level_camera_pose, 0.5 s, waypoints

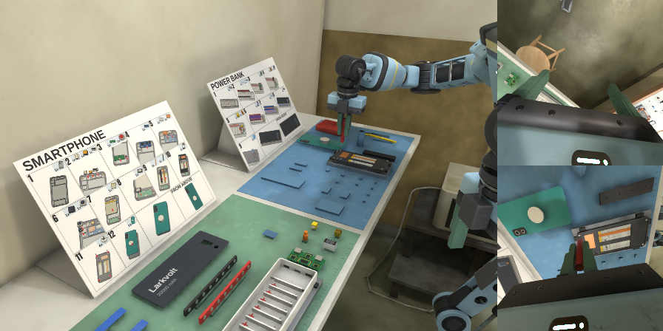R 308 502 1199, 0 100 0, 85 0 -53, 11. L 317 377 417, 0 100 0, 8 0 -100, 110. Base. Camera 1418, 0 46 89, 100 0 0
R577625550500600500585500447011 L579594354500600500508500400110 B500500500

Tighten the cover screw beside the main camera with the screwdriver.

R577625550500600500590500543004
